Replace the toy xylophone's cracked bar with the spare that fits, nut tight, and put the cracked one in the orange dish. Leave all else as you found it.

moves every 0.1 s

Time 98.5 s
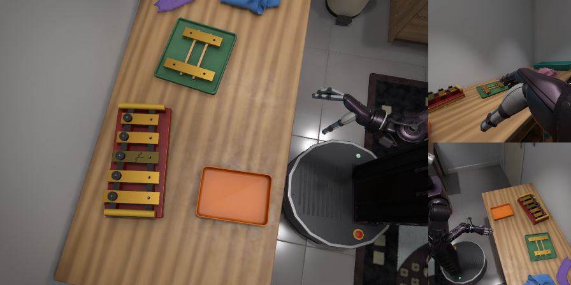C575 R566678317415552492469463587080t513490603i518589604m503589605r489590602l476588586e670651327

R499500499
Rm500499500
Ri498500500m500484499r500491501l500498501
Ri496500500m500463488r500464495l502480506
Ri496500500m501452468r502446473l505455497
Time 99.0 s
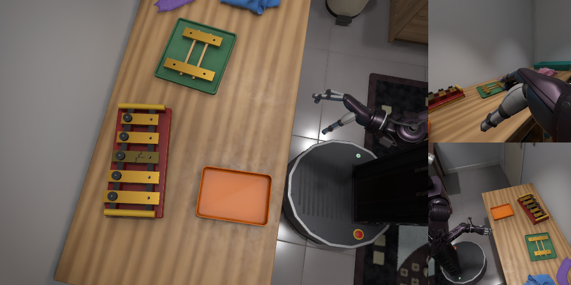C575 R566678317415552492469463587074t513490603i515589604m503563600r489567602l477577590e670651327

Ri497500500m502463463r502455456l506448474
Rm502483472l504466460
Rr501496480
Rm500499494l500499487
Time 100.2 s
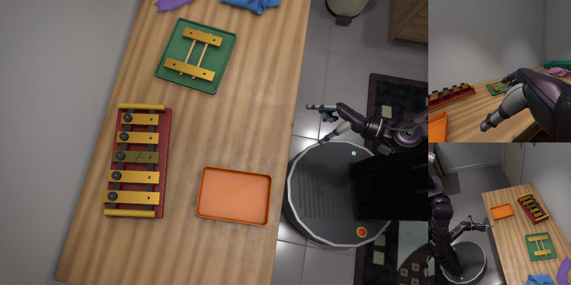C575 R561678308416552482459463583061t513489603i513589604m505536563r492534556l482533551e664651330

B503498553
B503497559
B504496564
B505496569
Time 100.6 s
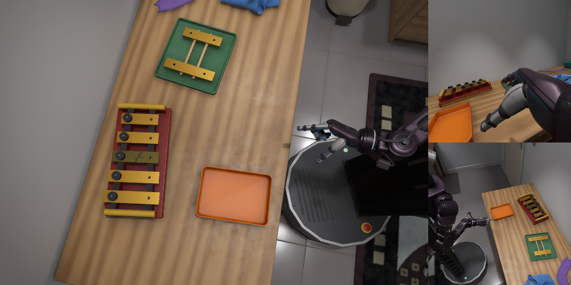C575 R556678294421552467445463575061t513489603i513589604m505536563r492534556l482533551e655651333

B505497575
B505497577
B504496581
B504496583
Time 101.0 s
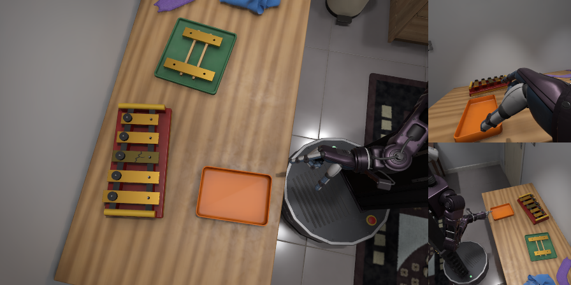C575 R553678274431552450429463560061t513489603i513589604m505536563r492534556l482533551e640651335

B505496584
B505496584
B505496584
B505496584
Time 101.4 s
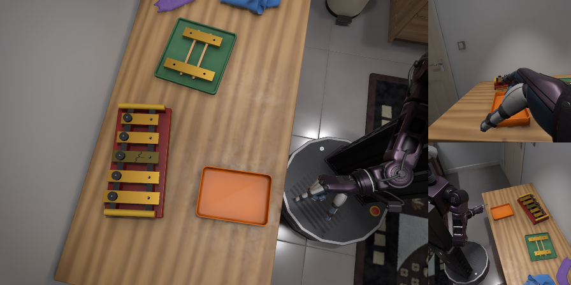C575 R557678253446552434416463540061t513489603i513589604m505536563r492534556l482533551e625651334

B506496583
B505496579
B505496577
B505497572
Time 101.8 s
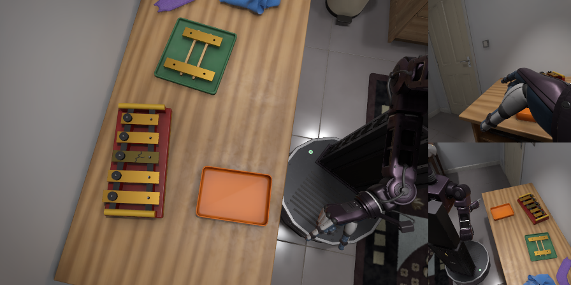C575 R563678235462552423409463519061t513489603i513589604m505536563r492534556l482533551e611651329

B505497568
B504497562
B503497558
B503497552
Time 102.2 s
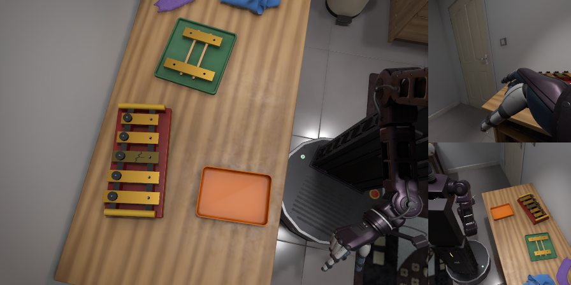C575 R572678221477552418407463503061t513489603i513589604m505536563r492534556l482533551e601651323

B502498544
B502498536
B502499529
B502499522
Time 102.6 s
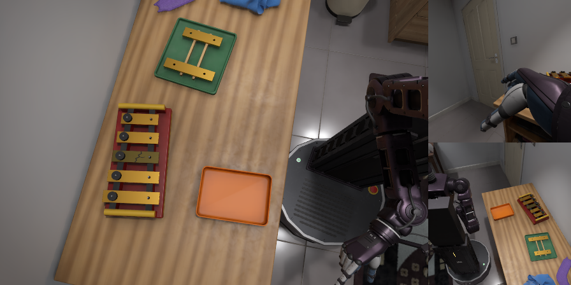C575 R578678215485552416407463493061t513489603i513589604m505536563r492534556l482533551e596651318

B501499513
hold
hold
hold
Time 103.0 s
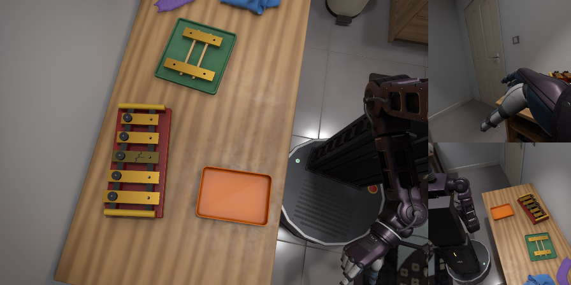C575 R578678214487552415408463492061t513489603i513589604m505536563r492534556l482533551e595651317

hold
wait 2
R501501498500499500500
R501501495499496499500
R502502492499493498500e482502498
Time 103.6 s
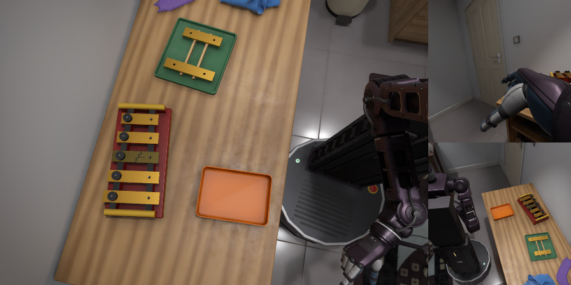C575 R578678214488552415408463491061t513489603i513589604m505536563r492534556l482533551e594651317

R502503491499491497500e473502497
R502505489499489496500e466502496
R501507489500486496500e461500495
R500508489501484495500e455498493
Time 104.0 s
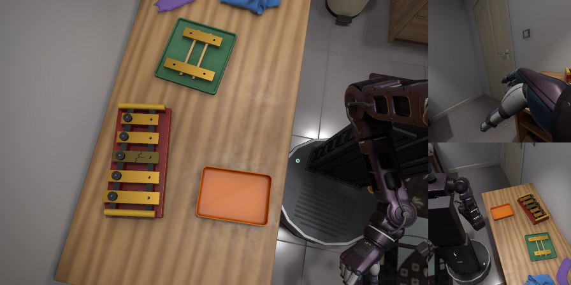C575 R580680210504550414408467477061t513489603i513589604m505536563r492534556l482533551e582651315

R498509490502482495500e448494491
R494511493504482495500e443489489
R488513496507482495500e439483488
R482514500509482495500e437476487
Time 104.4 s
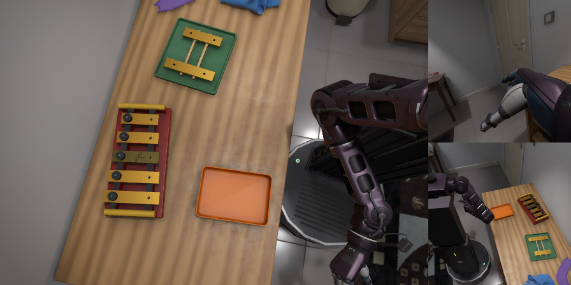C575 R578684207527553420415475454061t513489603i513589604m505536563r492534556l482533551e561648311

R474513504511483495500e435469486
R462513510514486496500e436460486
R447510514517492499500e440452487
R426506518519498504500e443443489
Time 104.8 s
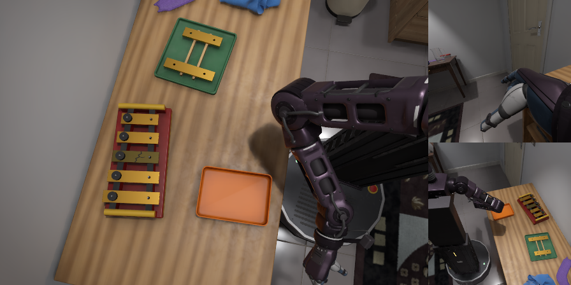C575 R567689210543562435423487437061t513489603i513589604m505536563r492534556l482533551e536633305

R406499521519505509500e450437492
R386490527519511515500e458432496
R373476535519517519500e467428499
R367461544519522523500e475424501
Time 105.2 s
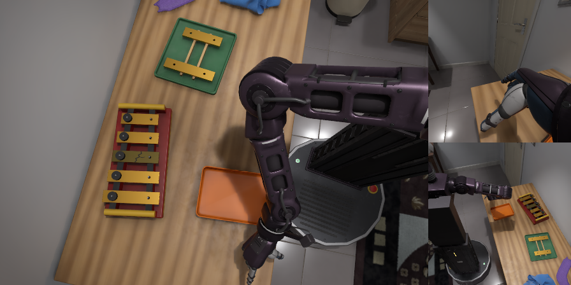C575 R521687221524584452418491444061t513489603i513589604m505536563r492534556l482533551e519608303

R370445551517525524500
R379431556515526524500
R392419559512526523500
R406409561510527522500e507435507
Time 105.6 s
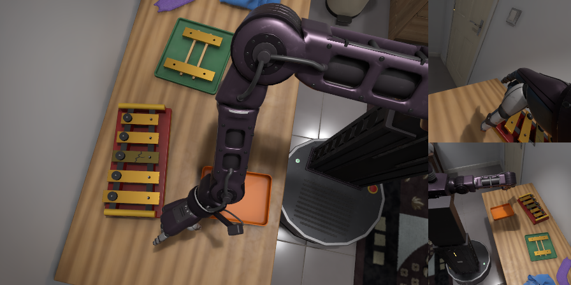C575 R471663243482593469408473471061t513489603i513589604m505536563r492534556l482533551e515578305

R421404562507527521500e513441510
R437404563505526519500e517447510
R451406562504524517500e519452509
R465413557502522515500
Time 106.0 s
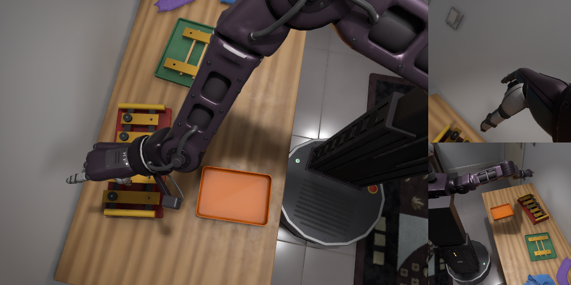C575 R442625268451586487413451500061t513489603i513589604m505536563r492534556l482533551e522555309

R476422551501520514500
R485432544500517512500
R492444536500514509500
R496457527500510507500
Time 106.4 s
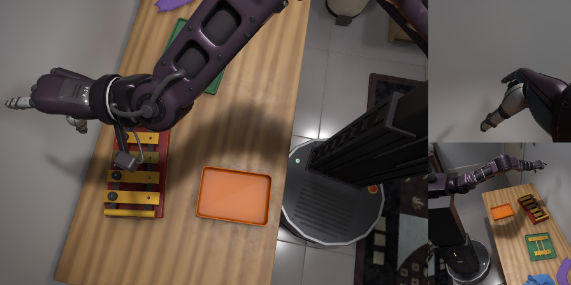C575 R434597287437577500424438520061t513489603i513589604m505536563r492534556l482533551e530542312

R498470519500507505500
R500484510500504503500
R501494503
hold
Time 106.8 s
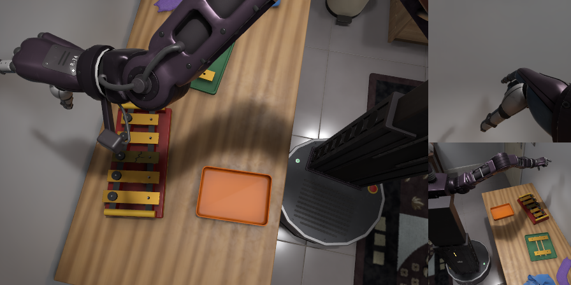C575 R434589292433574504429435525061t513489603i513589604m505536563r492534556l482533551e532539313

hold
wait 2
R502499498
R502499497
hold
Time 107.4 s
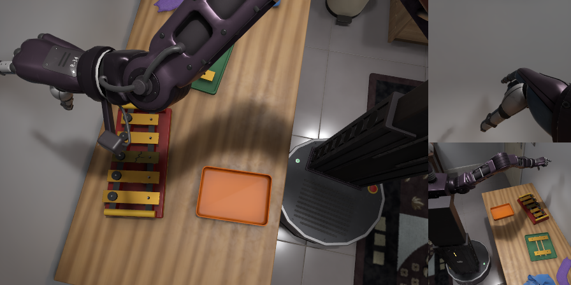C575 R434589292433574504429434525061t513489603i513589604m505536563r492534556l482533551e532539313

hold
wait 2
R501502499e499504500
R501505499e499508500
R501510499e499512500
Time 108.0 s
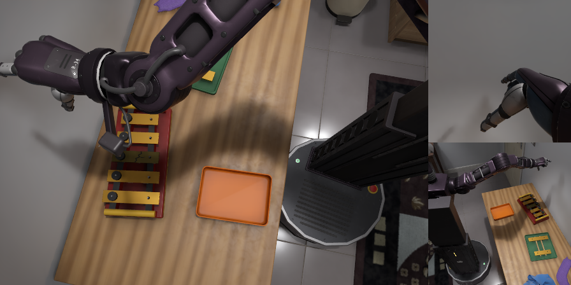C575 R434590292433574504429435525061t513489603i513589604m505536563r492534556l482533551e532540313

R501514499e499516500
R501518499e499520500
R501521499e499523500
R501525499e498526500
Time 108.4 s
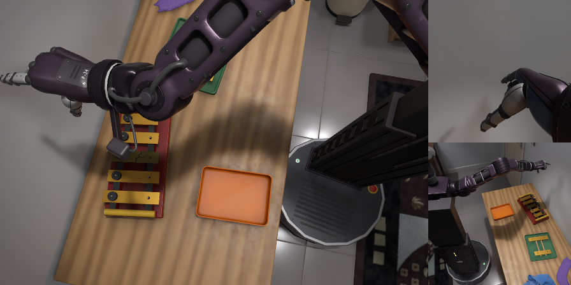C575 R434597292433574504429435525061t513489603i513589604m505536563r492534556l482533551e532547313

R501527499e498527501
R502526499e498527501
R502523499e499525500
R501523500e499525500
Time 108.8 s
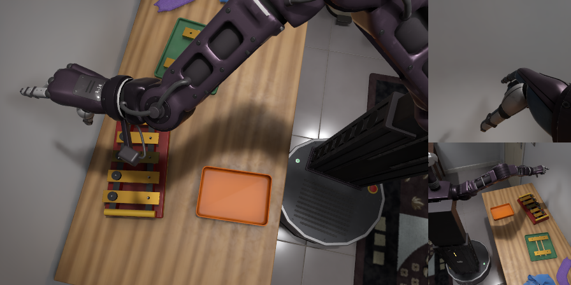C575 R434607292433574504429435525061t513489603i513589604m505536563r492534556l482533551e532557313

R501523499e498525500
R501522499e499524500
R501522499e499524499
R501523499e499525499
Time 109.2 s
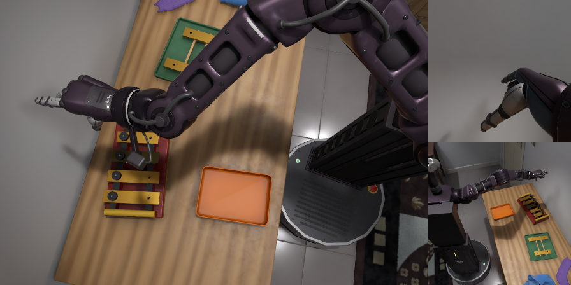C575 R434617292433574504429435525061t513489603i513589604m505536563r492534556l482533551e532566313

R501523499e499525500
R501522499e499524500
R501521499e499524500
R501522499e499524500
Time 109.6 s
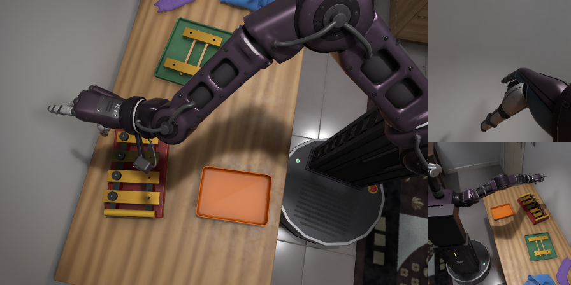C575 R434626292433574504429435525061t513489603i513589604m505536563r492534556l482533551e532575313

R501522499e499524500
R501522500e499523500
R501521500e499523500
R501521499e499523500
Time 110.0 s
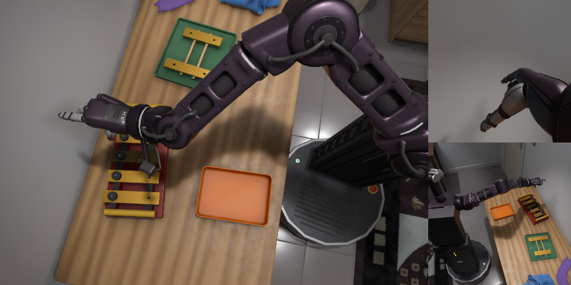C575 R434635292433574504429434525061t513489603i513589604m505536563r492534556l482533551e532584313

R501520499e499522499
R501520499e499522499
R501521499e499523500
R501521499e499523500
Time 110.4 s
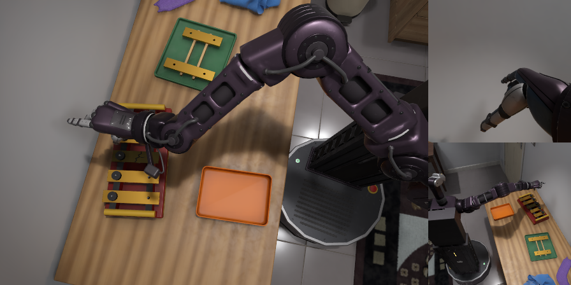C575 R434643292433574504429434525061t513489603i513589604m505536563r492534556l482533551e532593313

R501521499e499523500
R501522499e499523500
R501520499e499522500
R501519499e499522500
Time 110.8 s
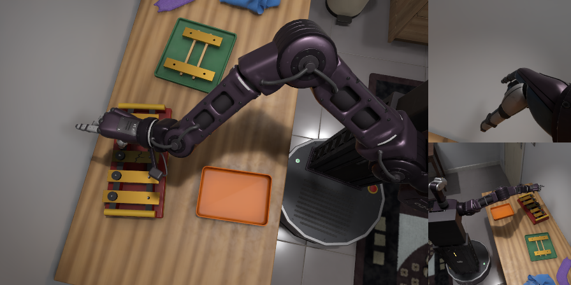C575 R434652292433574504429435525061t513489603i513589604m505536563r492534556l482533551e532601313

R501520500e500522500
R501521500e500523500
R501523499e499524500
R501521499e499523500
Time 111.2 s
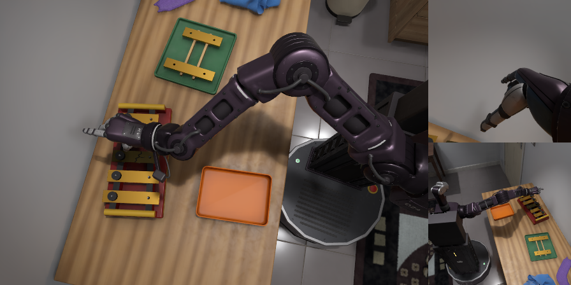C575 R434660292433574504429434525061t513489603i513589604m505536563r492534556l482533551e532610313

R501521499e499523500
R501519499e500522499
R501516499e501520498
R501511499e501515499
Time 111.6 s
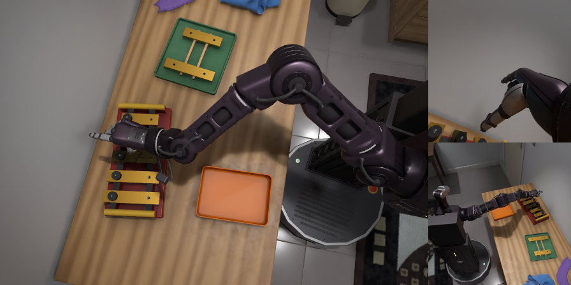C575 R434668292433574504429435525061t513489603i513589604m505536563r492534556l482533551e532618313

R501507499e500510499
hold
R501501500
hold
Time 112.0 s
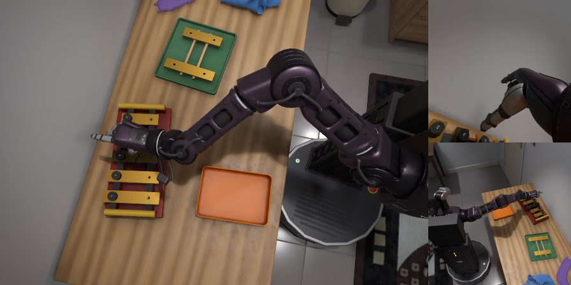C575 R434670292433574504429434525061t513489603i513589604m505536563r492534556l482533551e532620312

hold
hold
R499503499503497497500t500505501i500495501
R498507499506493494500t500512501i500489501
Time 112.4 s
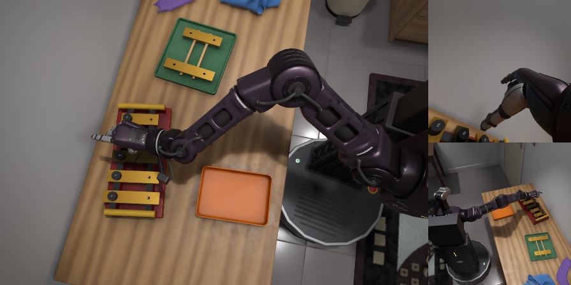C575 R433671292435576504426436521056t513492604i513586605m505536563r492534556l482533551e532620312

R496511499511487491500t500512501i500485501
R494513498514483488500t500513500i500487500
R493516498516481486500t500512500i500487500
R493516498517480484500t500512500i500493500
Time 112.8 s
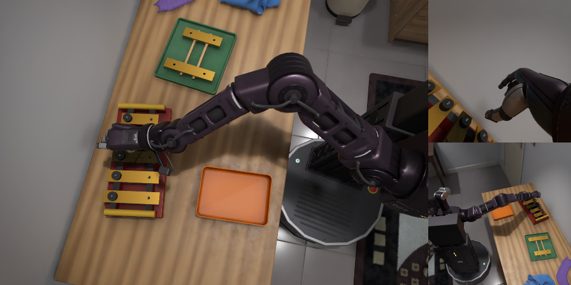C575 R431677291447585506415448492032t513508605i513569605m505536563r492534556l482533551e531620310

R494516498517479484500t500506500i500495500
R494515497518479484500t500503500i500496500
R494518497517479485500t500502500
R494521497517479484500t500499500i500499500
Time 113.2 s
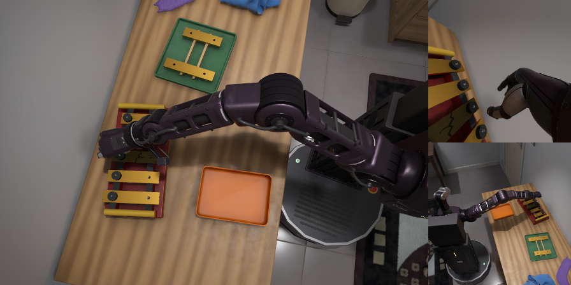C575 R429684291463592515414473457024t513513605i513564605m505536563r492534556l482533551e526622301

R495523497516480485500t501512498i501488498m500500499r500500498l500500499
R496522497516481486500t500501500i500499500m500500499r500500499
R499517498512485490500t501514498i501488498m500500499r500500499
R500511500508490493500t499496501i499506501m500500501r500500501
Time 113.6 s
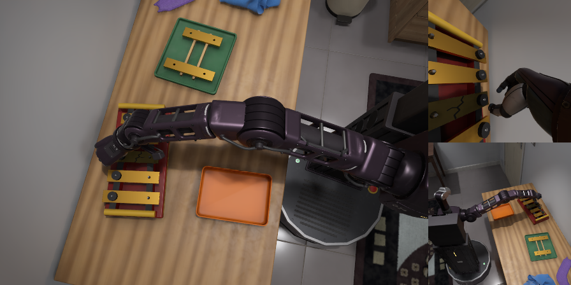C575 R427691291474593525423496436016t513519604i514558605m505537562r492533555l482533550e519631294

Rm500500501
hold
R502500499500500500500t500497500
hold
hold
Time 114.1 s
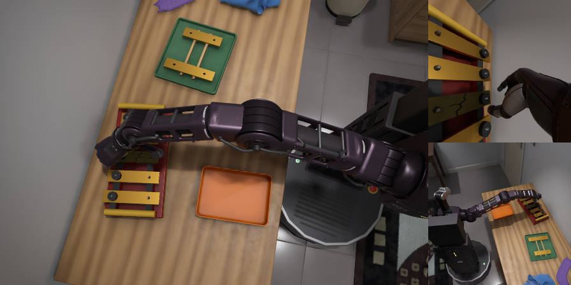C575 R428693291476593527426500433022t513515605i513563605m505536563r492533556l482533550e518633293

R501507499
R502514499
R502518499
R502514499
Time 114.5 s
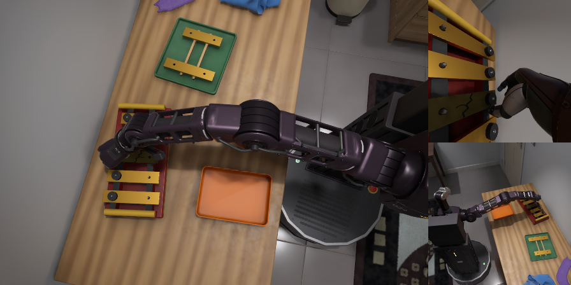C575 R428697291476593527426500433022t513515604i513563605m505536563r492533556l482533550e518635294

R502508499
hold
R501500500
hold
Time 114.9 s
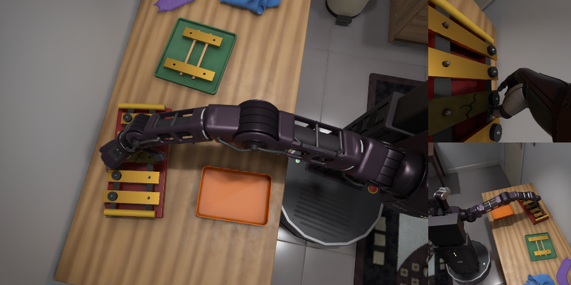C575 R428699291476593527426500433022t513515604i513563605m505536563r492533556l482533550e517636294

hold
R501499499499505499500t500506499i500495499
R500499500496513497500t501522495i502479495m500500498r500500498l501501499
R499499501489530494500t501510499i501491499m500500499r500500499l501500500
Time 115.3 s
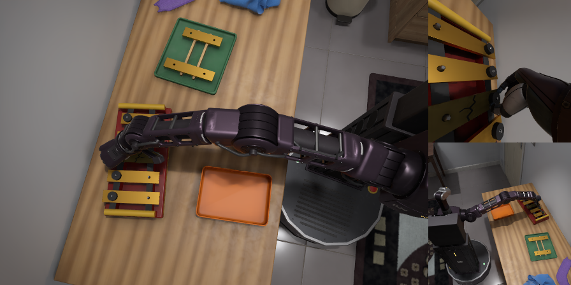C575 R428700291482595526418500442011t512522604i513555604m505536562r492533555l482533549e517636292

R498499503481545492500t502523493i503479493m500500498r500500498l500500499
R498499503475553493500t500496501i499505501m500500501r500500501l500500501
R499499504473554496500i499506501l500500501
R501499504478543500500t502495501i499508502
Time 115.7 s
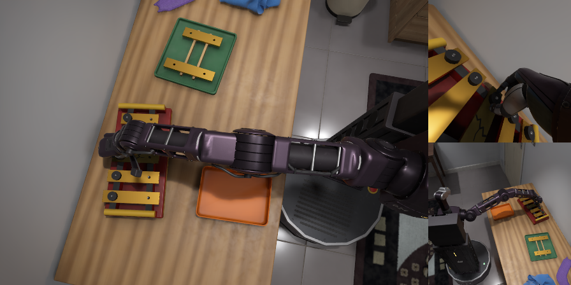C575 R427700291500600503400500499015t511520604i513558605m505536562r492533555l482533550e515639282

R502500503484532502500i499504501
R503500502488524503500t501500500i499500500e500510469
R504500501490522504500i500498499e498523457
R503499500492517504500e498524465
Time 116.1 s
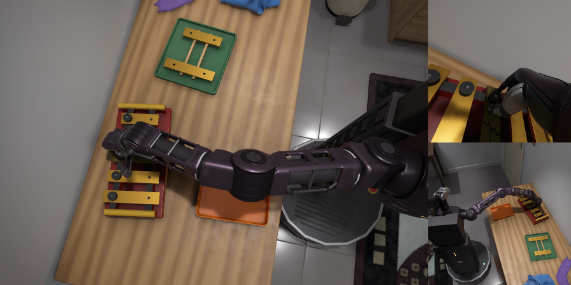C575 R428700292493598484409500541018t513518605i512560605m505536562r492533556l482533550e515643270

hold
R501499500498503502500
hold
hold
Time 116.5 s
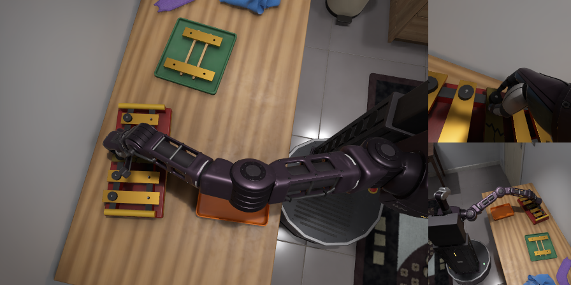C575 R428700292490598481411499545017t513518605i513560605m505536562r492533556l482533550e515646266

hold
hold
hold
R501498501
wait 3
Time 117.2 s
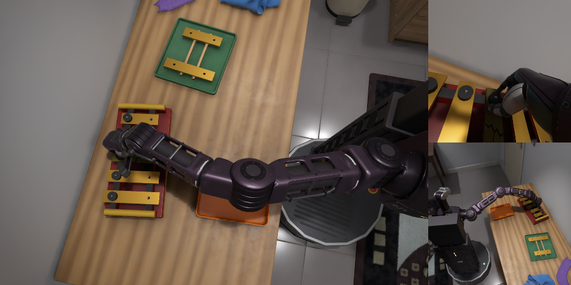C575 R428699292490598481411499545017t513518605i513560605m505536562r492533556l482533550e515646266

R502500500t499505500i500496500
R503500500499502500500
R504499500498503501500t500505500i500496500e500503496
Rt500500499i500496500
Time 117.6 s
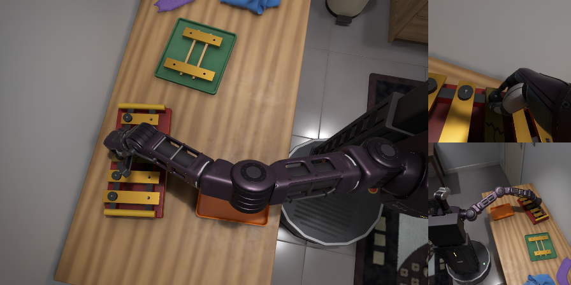C575 R428699292489597480412500547012t513522605i513558605m505536562r492533556l482533550e515646265

Rt501504499i501495499
Rt500508498i501491498m500500497r500500498l500500498
Rt500507499i501494498
Ri501493498r500500497l501500498
Rm500500497l501500498
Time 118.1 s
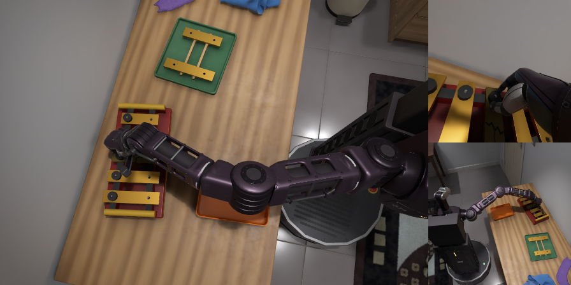C575 R428700292489597480412500547011t512523604i513557605m506537559r492533553l482533548e515646264

R502499500500501501500t500503499i500496499m500500499r500500499l500500499
R502499500499502501500t500499500i500499500m500500501r500500501l499500501
Rt500498500i500502500
Rt500497500i500502500l500500501
